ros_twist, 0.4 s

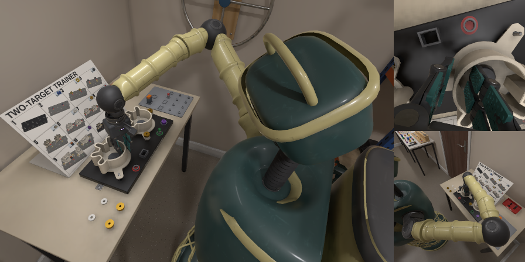R 578 -18 88, 0 0 -100, 30 95 0, 29. Base. Camera 101 324 737, 31 -64 -70, -85 -51 9

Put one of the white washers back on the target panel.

twist: {linear: {x: 0.000, y: -0.001, z: 0.016}, angular: {x: 0.00, y: 0.00, z: 0.00}}
gripper: {position: 0.028}
cmd_vel: {linear: {x: 0.000, y: 0.000}, angular: {z: 0.000}}
